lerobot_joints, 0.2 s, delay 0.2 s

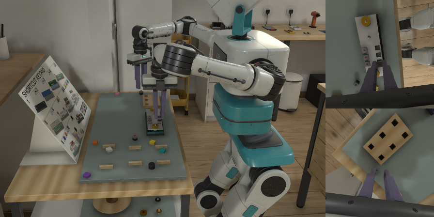R joints 103 67 -100 106 -84 91 -89, 433 -348 68, 0 1 -100, 79 61 0, 24. L joints 109 14 -102 106 -74 79 -2, 368 6 76, 0 1 -100, -100 1 0, 15. Torso joints 328. Base. Camera 460 1183 653, -8 -90 -42, -100 8 1
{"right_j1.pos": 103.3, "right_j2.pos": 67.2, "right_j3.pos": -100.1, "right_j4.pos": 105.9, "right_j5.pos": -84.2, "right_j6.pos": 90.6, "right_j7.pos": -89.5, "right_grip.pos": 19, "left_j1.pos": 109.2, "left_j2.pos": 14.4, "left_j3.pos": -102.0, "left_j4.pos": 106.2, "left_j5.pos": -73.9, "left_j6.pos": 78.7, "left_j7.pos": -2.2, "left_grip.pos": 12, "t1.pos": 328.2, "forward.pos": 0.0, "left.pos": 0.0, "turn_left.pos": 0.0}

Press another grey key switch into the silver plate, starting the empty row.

{"right_j1.pos": 102.0, "right_j2.pos": 68.9, "right_j3.pos": -100.4, "right_j4.pos": 103.9, "right_j5.pos": -85.6, "right_j6.pos": 89.9, "right_j7.pos": -95.5, "right_grip.pos": 19, "left_j1.pos": 108.7, "left_j2.pos": 14.6, "left_j3.pos": -102.4, "left_j4.pos": 106.4, "left_j5.pos": -74.5, "left_j6.pos": 78.2, "left_j7.pos": -2.1, "left_grip.pos": 7, "t1.pos": 328.3, "forward.pos": 0.0, "left.pos": 0.0, "turn_left.pos": 0.0}
